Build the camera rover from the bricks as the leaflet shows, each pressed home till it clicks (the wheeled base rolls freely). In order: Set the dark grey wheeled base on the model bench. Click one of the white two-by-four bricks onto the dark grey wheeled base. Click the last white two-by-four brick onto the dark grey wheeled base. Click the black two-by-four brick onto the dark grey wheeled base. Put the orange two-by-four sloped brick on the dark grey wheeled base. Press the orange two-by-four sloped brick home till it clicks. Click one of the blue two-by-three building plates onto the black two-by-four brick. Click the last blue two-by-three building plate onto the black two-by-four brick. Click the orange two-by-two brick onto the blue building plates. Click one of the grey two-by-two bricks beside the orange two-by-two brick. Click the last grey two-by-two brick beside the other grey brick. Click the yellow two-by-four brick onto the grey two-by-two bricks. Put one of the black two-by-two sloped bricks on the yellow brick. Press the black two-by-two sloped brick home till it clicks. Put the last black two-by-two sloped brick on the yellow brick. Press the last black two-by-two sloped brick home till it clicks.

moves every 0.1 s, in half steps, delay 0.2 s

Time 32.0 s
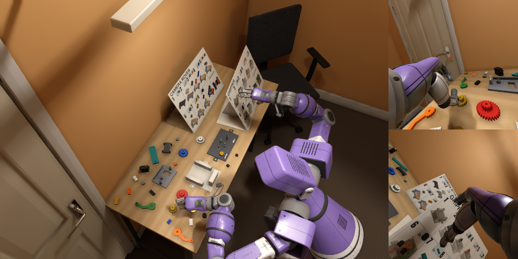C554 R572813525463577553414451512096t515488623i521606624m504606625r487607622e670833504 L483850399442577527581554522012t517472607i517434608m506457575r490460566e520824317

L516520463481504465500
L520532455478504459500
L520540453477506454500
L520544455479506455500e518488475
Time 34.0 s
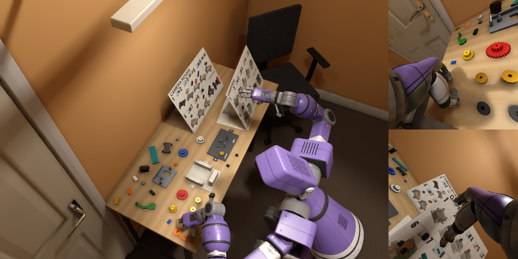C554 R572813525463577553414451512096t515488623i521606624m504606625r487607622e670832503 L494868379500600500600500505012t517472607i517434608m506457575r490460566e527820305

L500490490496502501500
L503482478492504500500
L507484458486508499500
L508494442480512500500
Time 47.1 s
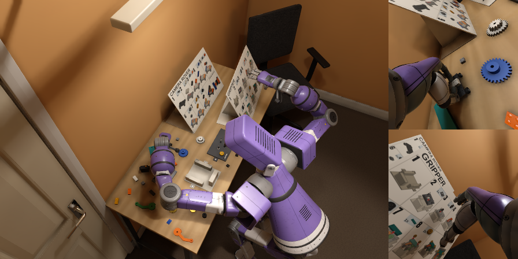C554 R587813555481577561422451538096t515488623i521606624m504606625r487607622e674833505 L458869489483599503487501401005t518468607i519441607m506455563r490457556e473815391

L498504500
hold
Lt500496498
L498502500t500495498i501506497
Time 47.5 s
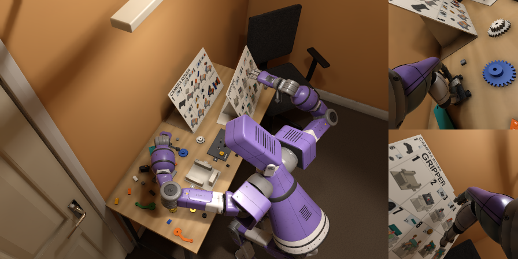C554 R587813555481577561422451538096t515488623i521606624m504606625r487607622e674833505 L459870490483599503487501401005t518468607i519441607m506455563r490457556e473816393

Li501507497
Lt500493497i501508496
Lt500494498i501507497m500500499
Lt500493497i501508496
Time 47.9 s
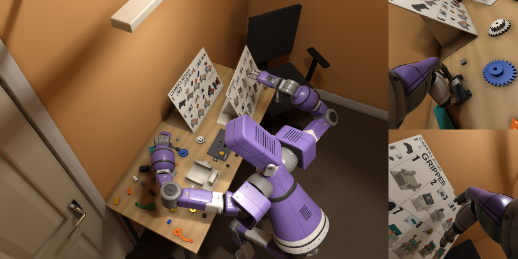C554 R587813555481577561422451538096t515488623i521606624m504606625r487607622e674833505 L459870490483598503487501401005t518468607i519441607m506455563r490457556e473816393

Lt500494498i501507497
Lt500493497i501508496
Lt500492496i502509495
L500500500
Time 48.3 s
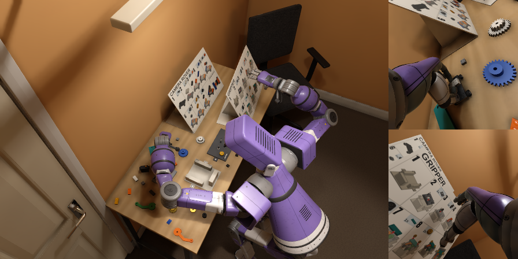C554 R587813555481577561422451538096t515488623i521606624m504606625r487607622e674833505 L459870490483599503487501401005t518468607i518441607m506455562r490457556e473816393

hold
Lt500493497i501508496
L502500500500502500500t500497498i501505497
L504502501t500498499i501505498
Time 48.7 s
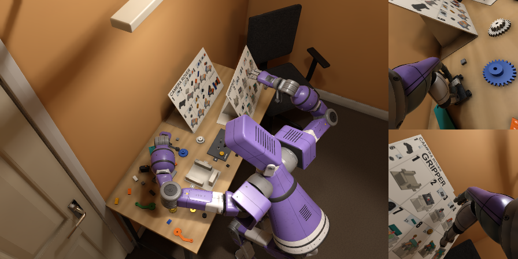C554 R587813555481577561422451538096t515488623i521606624m504606625r487607622e674833505 L458870490483599503487500401004t518467607i519441607m506455562r490457556e473816393

L502504502m500500501
L500504502
L498504500t499497499
L496504499t500496498i501506497
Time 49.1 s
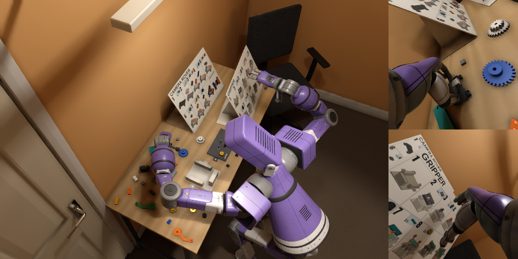C554 R587813555481577561422451538096t515488623i521606624m504606625r487607622e674833505 L459870490483598503486501401005t518467606i519441607m506455563r490457556e473816393

Lt500495498i501507497
Lt500494497i501508496
Lt500493497
Lt500492496i501509495m500500499
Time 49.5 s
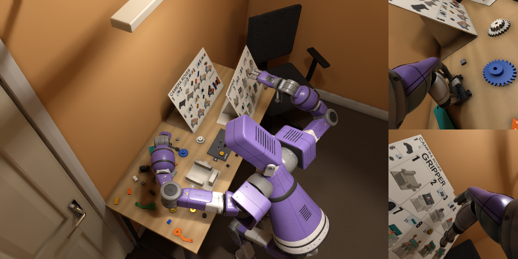C554 R587813555481577561422451538096t515488623i521606624m504606625r487607622e674833505 L459870490483598503486501401004t518467606i519441607m506455563r490457556e473816393

hold
hold
hold
Lt500496499i501505498
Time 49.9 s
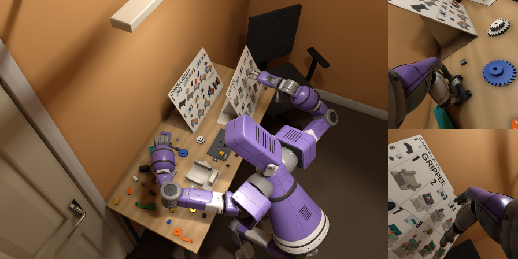C554 R587813555481577561422451538096t515488623i521606624m504606625r487607622e674833505 L459870490483599503486501401004t518467606i518441607m506455563r490457556e473816393

Lt500499500i500501500
Lt500501500i500499500
Lt500502500i500498500
Lt500503500i500498500
Lt500504500i500497500
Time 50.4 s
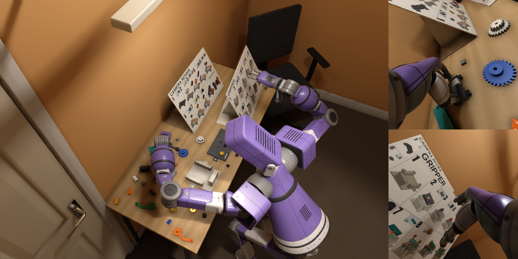C554 R587813555481577561422451538096t515488623i521606624m504606625r487607622e674833505 L459870491483599503486501401005t518468606i518440607m506455562r490457556e473816393

Lt500504501i499496501
Lt500504501i499496501
Li499496501
hold
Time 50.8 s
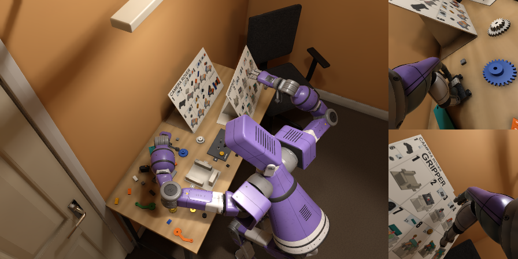C554 R587813555481577561422451538096t515488623i521606624m504606625r487607622e674833505 L458870490483599503486500401010t518471606i518438607m506455562r490457556e473816393

hold
hold
L500500500t500499500m500501512r500503510
L500498500t500497499i500502500m500501511r500503509
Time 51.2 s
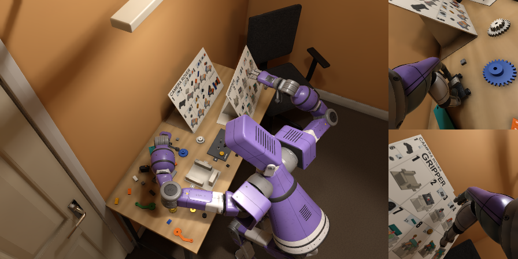C554 R587813555481577561422451538096t515488623i521606624m504606625r487607622e674833505 L459870490483599503486500401013t517473606i518435607m506455562r490457556e473816393

L500492500t500494498i501506498m500500505r500501504
L500484500t500499500i500500501m500500502r500500502
L498484502m500500502r500500502
L492488500
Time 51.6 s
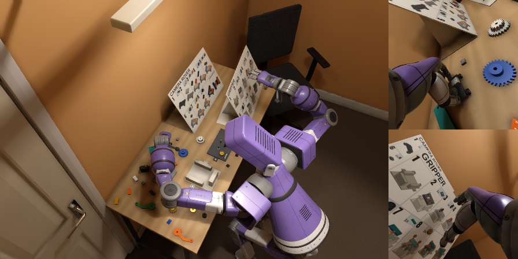C554 R587813555481577561422451538096t515488623i521606624m504606625r487607622e674833505 L459869490483599503486500401009t518470606i518437607m506456572r490460564e473816393

L492492500i500499500
L496496501t500501500
hold
hold
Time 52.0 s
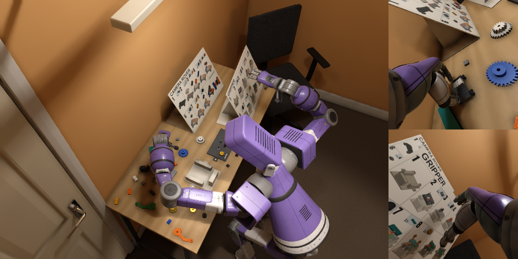C554 R587813555481577561422451538096t515488623i521606624m504606625r487607622e674833505 L457867490483599503486500401010t517471606i518435608m506456574r490460566e473815393

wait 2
L502502500499500494500t500495500i500505500
L504502501499500487500
L503502503497498485500i501505500
L503502503497498485500t500498500i501505500
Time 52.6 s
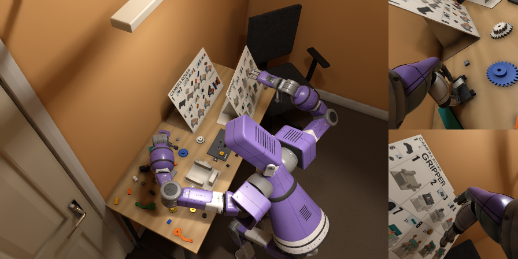C554 R587813555481577561422451538096t515488623i521606624m504606625r487607622e674833505 L458867491485599503486500401010t517471606i518436608m506456574r490460566e473815393

L504500501499498485500
L504502501499498485500t500498500
L502506500t500497500
L500512500t501500500
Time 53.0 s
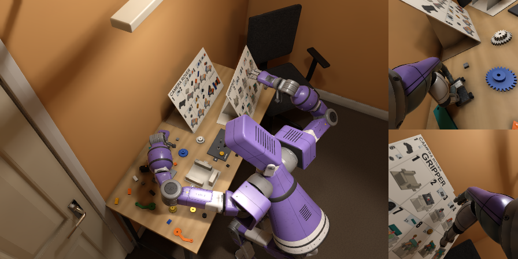C554 R587813556481577561422451538096t515488623i521606624m504606625r487607622e674833505 L459867491496600501487500401002t517466606i519442608m506456574r490460566e473817395

L500518500t500498499i500505498m500500499r500500499
L500526498498500500500t501494497i502509495m500500497r500500497
L500534498t501491496i502511494e500508502
L500540498t501494498m500500497r500500497e500508502
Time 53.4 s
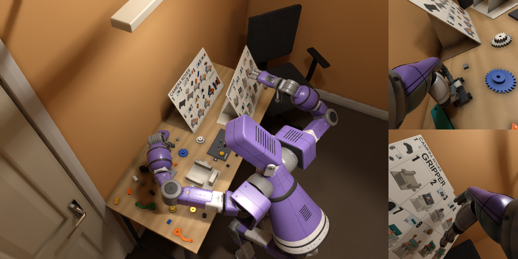C554 R587813555481577561422451538096t515488623i521606624m504606625r487607622e674833505 L459868491499600501488501401000t518464605i519444607m506456574r490460566e474818396

L501538496498500500500t501497501i500506499m500500497r500500497
L501536496m500500497
Lt501498502i501504500m500500497r500500497
Lm500500497
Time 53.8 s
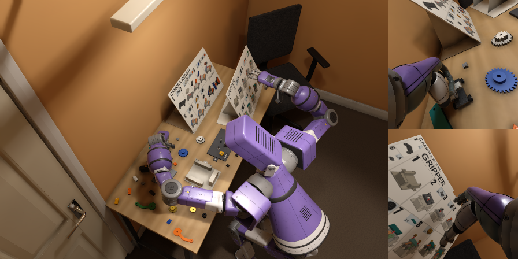C554 R588813555481577561422450538096t515488623i521606624m504606625r487607622e673833505 L459869492500600502488501401000t518460600i520448604m506456570r490460562e474818397

Lt501499503i500503501m500500497r500499497
Lt500500503i499502501m500500497
Lt500500504r500499498
Lt501501504m500499498r500499498
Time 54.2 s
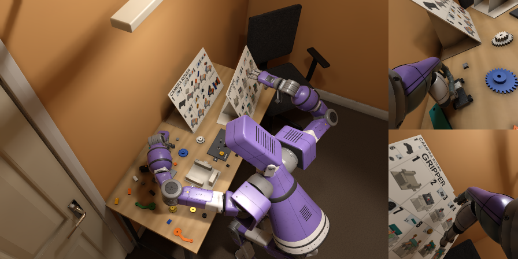C554 R587813555481577561422450538096t515488623i521606624m504606625r487607622e673833505 L459869492500600502488502401000t518460600i520448604m506456566r490459558e474818397

Li500501502r500499499
Lr500499499
L499534496
L499524496
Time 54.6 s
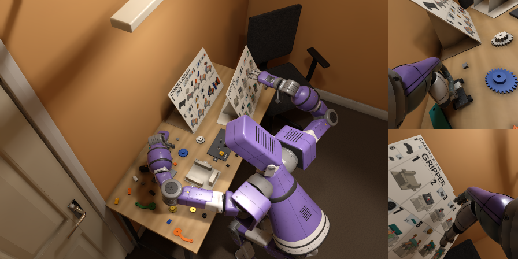C554 R588813555481577561422450538096t515488623i521606624m504606625r487607622e673833505 L459869492500600502488502401000t517460600i520448604m506455563r490458556e474818397

L499514496
L501506496
L501500496i499498502m500500501r500500501
L500494498t500502503i499497501m500500502r500501502
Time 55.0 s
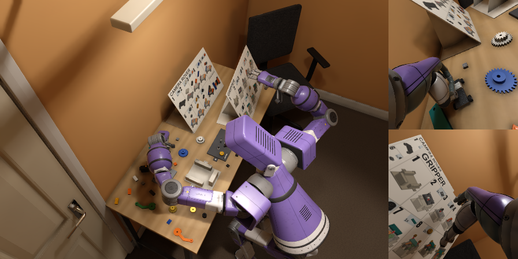C554 R587813555481577561422451538096t515488623i521606624m504606625r487607622e673833505 L459869491500600501488501401000t518460602i520449605m506455563r490457555e474818397

L498490500t500503504i499495502m500501508r500502507
L489484502
L481482502t500501501r500501506
L483486503m500500502r500501505
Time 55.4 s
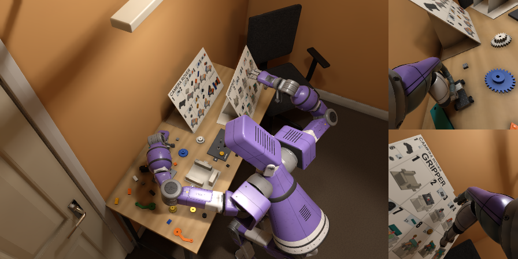C554 R587813555481577561422451538096t515488623i521606624m504606625r487607622e673833505 L459867491500600500488500401000t518462605i519445607m507456566r490458559e474817396

L487494501m500500502
Lm500500502
Lm500500502
Lm500500502
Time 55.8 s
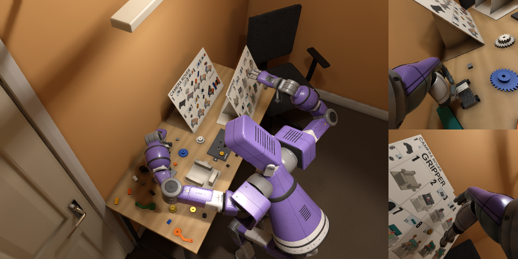C554 R587813555481577561422451538096t515488623i521606624m504606625r487607622e673833505 L456865491500600500488500401000t518463606i518443608m507457571r490460566e474817398

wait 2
L505502497
L509506494
L512508490
L512508490
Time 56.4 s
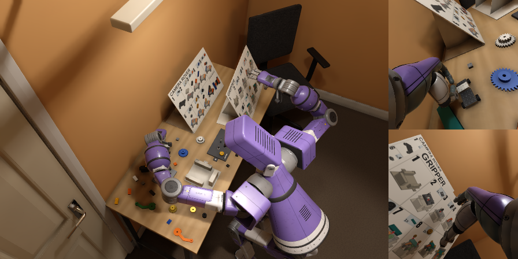C554 R587813555481577561422451538096t515488623i521606624m504606625r487607622e673833505 L456865491500600500488500401000t518463606i518443608m507457574r490460566e474817397

L514508491
L512508492
L507510495
L502512498
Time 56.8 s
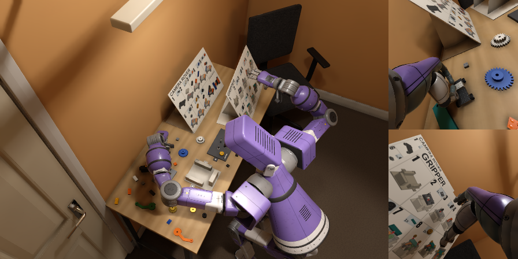C554 R587813555481577561422451538096t515488623i521606624m504606625r487607622e673833505 L459866489500600500488500401000t518463606i518443608m507457574r490460566e473817394

L500520500
L500528500e500504502
L500536498
L499544496
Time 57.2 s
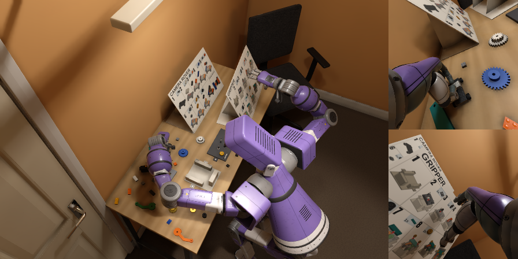C554 R587813555481577561422451538096t515488623i521606624m504606625r487607622e673833505 L460868489500600501488501401000t518463605i519443608m507457574r490460566e473818393

L499544496t500501503
Lt500502505
Lt500502506i499500504
L499542494
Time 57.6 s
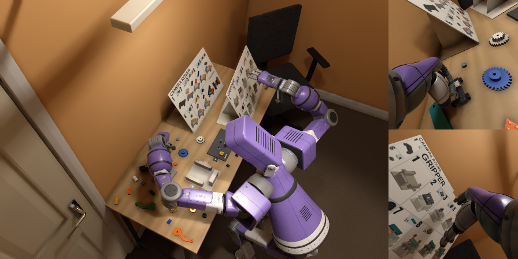C554 R588813555481577561422450538096t515488623i521606624m504606625r487607622e673833505 L460869489499600502488502401000t518462603i519443605m507457574r490460566e473818394

Lt500503507i499499505
hold
Lt500504507i499499505
Lt500505507
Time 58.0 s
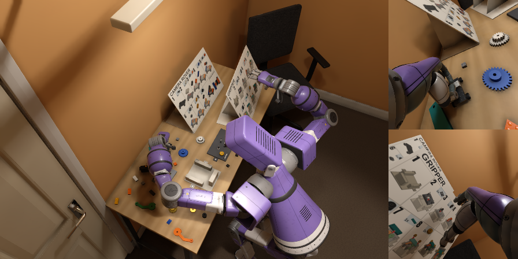C554 R588813555481577561422450538096t515488623i521606624m504606625r487607622e673833505 L460868490499600502489502401000t517461604i519443606m507457574r490460566e473818394

Li499499505
Lt500506507
hold
hold
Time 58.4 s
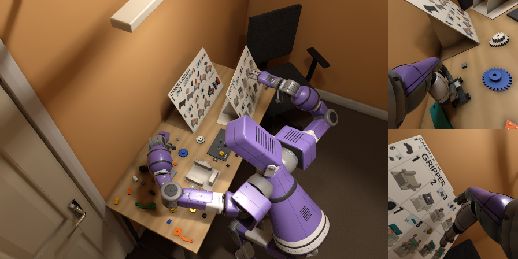C554 R588813555481577561422450538096t515488623i521606624m504606625r487607622e673833505 L460868490499600503488502401000t517461605i519443607m507457574r490460566e473818394

L497536493i499498505
L497524493t500506507i499497505
L499516494t500506506
L499510496
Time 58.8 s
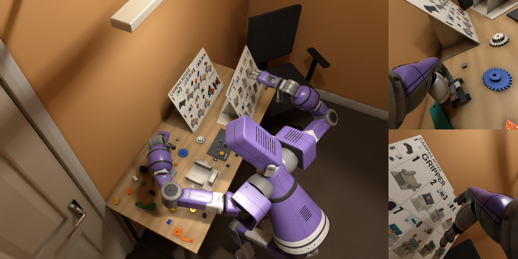C554 R588813555481577561422450538096t515488623i521606624m504606625r487607622e673833505 L460868489499600502488502401000t517462606i519444608m507457574r490460566e473817394

L498504498t500507504
L498502500i500499499
Li500501496
Lt500503501i501502496
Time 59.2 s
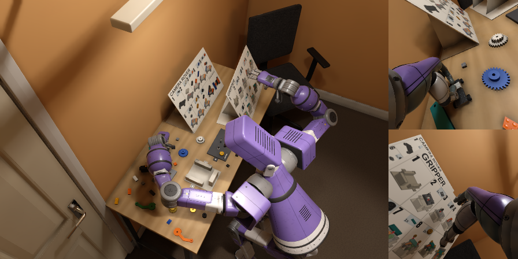C554 R587813555481577561422451538096t515488623i521606624m504606625r487607622e673833505 L460867489500600501488500401000t518463608i518441612m507457574r490460566e473817394

L500502500
Lt500501500
hold
Lt500499499
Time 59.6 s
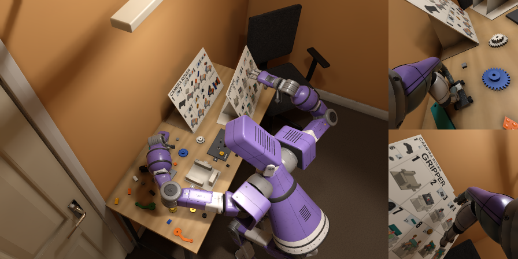C554 R587813555481577561422451538096t515488623i521606624m504606625r487607622e673833505 L460867489500600500488500401002t518467609i519443608m507457574r490460566e473817394

Lt500498498
hold
L494496501t500497498
L485488503
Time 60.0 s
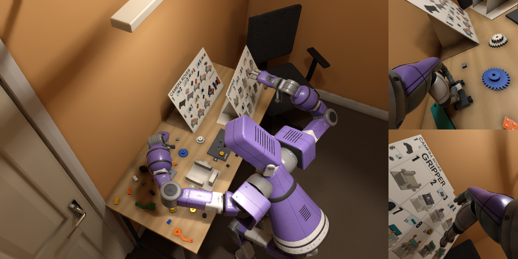C554 R587813555481577561422451538096t515488623i521606624m504606625r487607622e673833505 L460867489500600500488500401001t518466608i519443608m507457574r490460566e473817394

L481486504
L483492503
L487498501
hold
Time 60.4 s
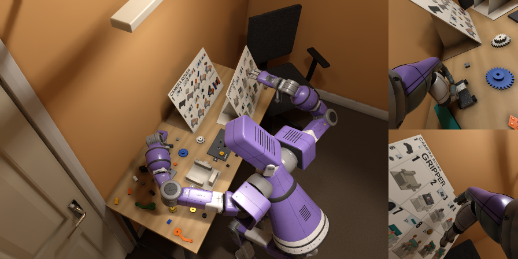C554 R587813555481577561422451538096t515488623i521606624m504606625r487607622e673833505 L457865489500600500488500401000t518463606i519443608m507457574r490460566e473817395

hold
hold
hold
hold
hold
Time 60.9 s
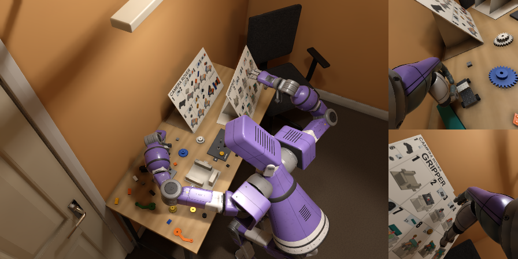C554 R587813555481577561422451538096t515488623i521606624m504606625r487607622e673833505 L455865489500600500488500401000t518463606i519443608m507457574r490460566e473817396

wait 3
L497484497500498500500t500506500i499494500
L492466490502496500500t499511501i498488500
L483456474512490509500t499513499i498485500
L473458455521482517500t499511500
L466464440526476524500
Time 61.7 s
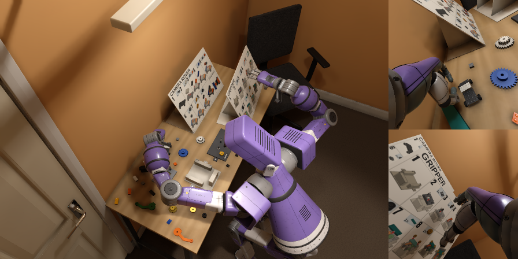C554 R587813556481577561422451538096t515488623i521606624m504606625r487607622e673833505 L454860488499600502490502400010t517471607i517434608m507457574r490460566e473815395

L463474433527472526500e506492393
L455482423526468524500e515498391
L448490415523464519500e521506400
L443498412513462507500e521512419
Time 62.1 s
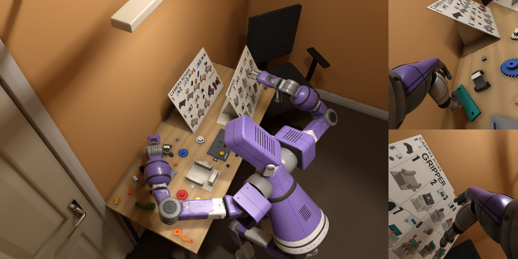C554 R587813555481577561422451538096t515488623i521606624m504606625r487607622e673833505 L445853476479596519508521403023t517479607i517427608m507457574r490460566e473813374

L439508411505462495500e519512441
L439516420498466479500e511508468
L442518426495468466500e505500485
L446524435492472460500
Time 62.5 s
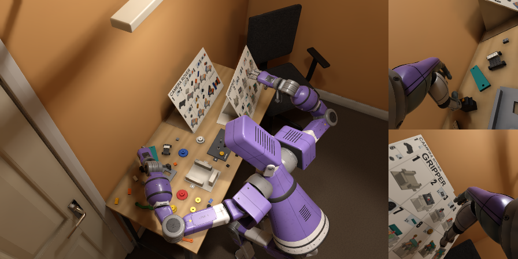C554 R587813555481577561422451538096t515488623i521606624m504606625r487607622e673833505 L432853457472594520533529410023t517479607i517427608m507457574r490460566e477815356

L454528445493478458500
L462532455495482458500
L471536465498486463500
L477540473499488475500
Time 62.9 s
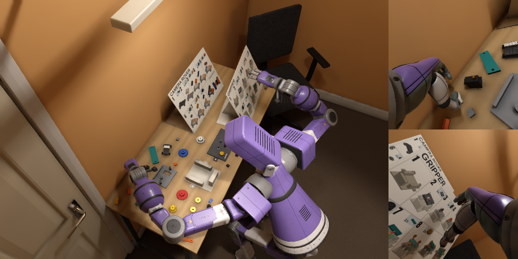C554 R587813555481577561422451538096t515488623i521606624m504606625r487607622e673833505 L422858444498599512556511418023t517479607i517427608m507457574r490460566e477816355

L487538483498492489500
L493528492
L498516498
L498508500
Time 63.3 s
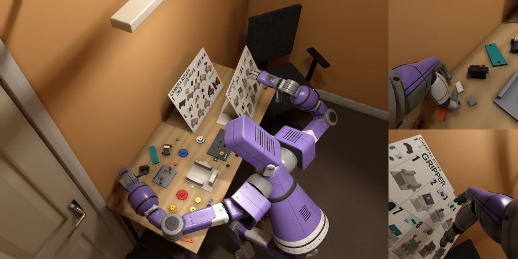C554 R587813555481577561422451538096t515488623i521606624m504606625r487607622e673833505 L419867438514598511563500422023t517479607i517427608m507457574r490460566e476818358

hold
L500500500
hold
hold
L502512511
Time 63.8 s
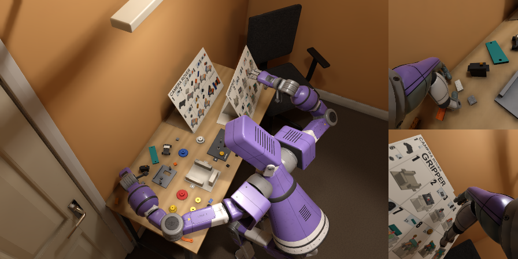C554 R587813555481577561422451538096t515488623i521606624m504606625r487607622e673833505 L419868438513599511563500422023t517479607i517427608m507457574r490460566e476819358

L504524519500502500500
L503528515
L501522504
L500516500
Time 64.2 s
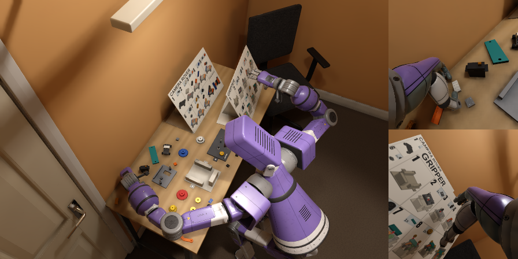C554 R587813555481577561422451538096t515488623i521606624m504606625r487607622e673833505 L419871441513599511562500422023t517479607i517427608m507457574r490460566e476819360

L500510500
hold
L502502500
hold
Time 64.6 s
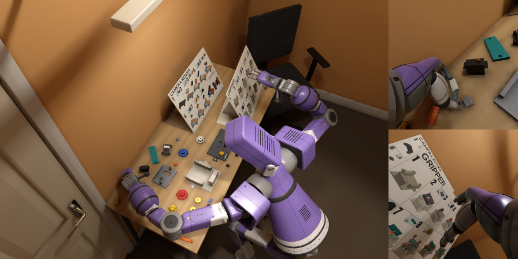C554 R587813555481577561422451538096t515488623i521606624m504606625r487607622e673833505 L419874441513599511562500422023t516479606i517427608m507457574r490460566e475821360

L500502500
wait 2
Lt501495500i501505500
hold
Li500505500
Li500505500
Lt499499499i500504498m500500499r500500499
Lt500494498i501507497m500500497r500500497
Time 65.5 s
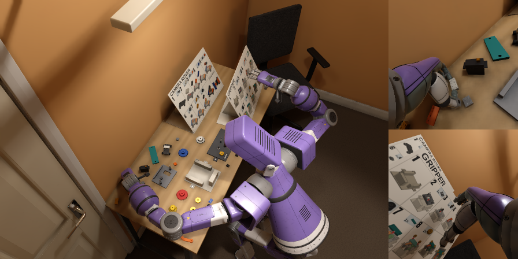C554 R587813555481577561422451538096t515488623i521606624m504606625r487607622e673833505 L419874441513599511562500422017t517476606i517431608m507457574r490460566e475821360

Lt501490496i502510495
L500502500m500500497r500500497
Lt501488496i502512495m500500497r500500497
Lt500490497i502511496m500500497r500500497
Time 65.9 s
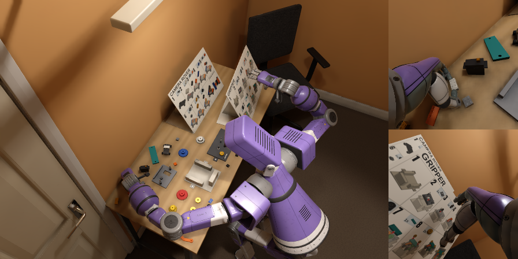C554 R587813555481577561422451538096t515488623i521606624m504606625r487607622e673833505 L419874441513599511562500422016t517475606i517433607m507457572r490460564e475821360

Lt500489496i502512495m500500497r500500497
Lm500500497r500499497
Lm500500497r500499497
Lm500500497
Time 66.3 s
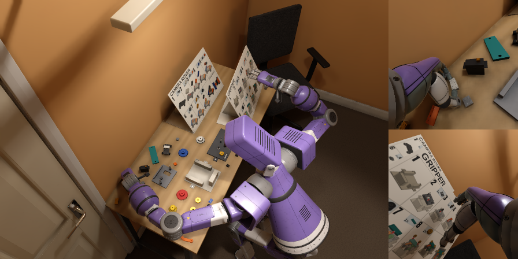C554 R587813555481577561422451538096t515488623i521606624m504606625r487607622e673833505 L419874441513599511562500422015t518475606i517433608m507456568r490460560e475821360

L500500500
L500496500m500499498r500499499
L500490500t500490497i502511496
L500482500t499494498i501507497m500499499r500499499e500486500
